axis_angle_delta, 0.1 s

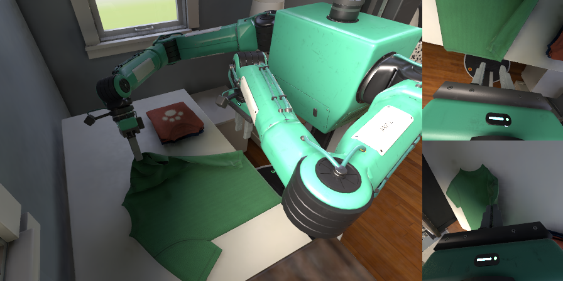R 648 -124 98, 0 52 -86, 0 -86 -52, 4. L 343 -14 152, -1 1 -100, 0 -100 -1, 33. Base. Camera 711 434 628, -37 -64 -67, -87 50 0

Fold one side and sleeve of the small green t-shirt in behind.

right position: 0.1 -1.2 -0.8; rotation: 1.00 -0.07 0.00 1.7; gripper: 0.5
left position: 0.0 0.0 0.0; rotation: 0.03 -0.38 0.92 0.1
base: 0.0 0.0 0.0
